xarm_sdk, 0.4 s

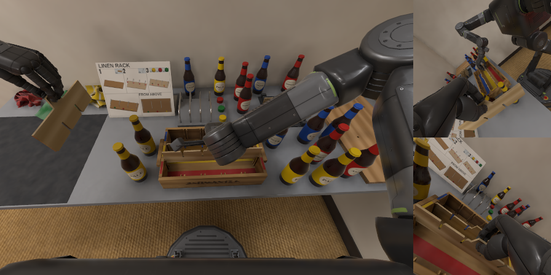R 388 -14 954, 8 -1 -100, 99 6 8, 1, tips 15 39 124, 21 54 125, 4 55 125, -12 49 122, -28 51 109. L 401 397 1151, -1 -11 -99, 3 99 -11, 0, tips 13 -41 124, 16 -55 125, 4 -56 125, -12 -51 122, -28 -53 110. Base. Head 0 52. Camera 76 3 1412, 61 0 -79, 0 -100 0
right.set_servo_cartesian([387.6, -14.4, 954.4, 175.3, 0.8, 93.5])
right.set_gripper_position(5)
right.move_thumb(15.0, 38.7, 124.0)
right.move_index(21.2, 54.1, 125.5)
right.move_middle(4.3, 54.6, 124.8)
right.move_ring(-12.4, 49.1, 122.0)
right.move_little(-27.6, 51.3, 109.2)
left.set_servo_cartesian([401.1, 396.8, 1151.2, -173.5, -0.2, 178.1])
left.set_gripper_position(0)
left.move_thumb(12.9, -41.3, 123.9)
left.move_index(16.3, -55.5, 125.0)
left.move_middle(3.6, -55.6, 124.8)
left.move_ring(-12.5, -50.6, 121.9)
left.move_little(-27.5, -53.0, 109.5)
base.move(0.0, 0.0, 0.0)
head.move(0.0, 51.5)

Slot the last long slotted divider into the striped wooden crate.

right.set_servo_cartesian([387.6, -14.8, 948.6, 174.9, 0.4, 93.5])
right.set_gripper_position(4)
right.move_thumb(16.1, 49.4, 120.2)
right.move_index(20.7, 46.8, 123.3)
right.move_middle(4.3, 50.8, 123.1)
right.move_little(-27.2, 51.0, 109.1)
left.set_servo_cartesian([401.0, 396.6, 1151.5, -173.5, -0.2, 178.1])
left.move_thumb(14.2, -64.3, 113.9)
left.move_index(20.1, -36.1, 116.2)
left.move_middle(4.0, -48.0, 121.2)
left.move_ring(-12.5, -51.2, 121.9)
left.move_little(-27.4, -53.0, 109.5)
head.move(-0.1, 51.6)
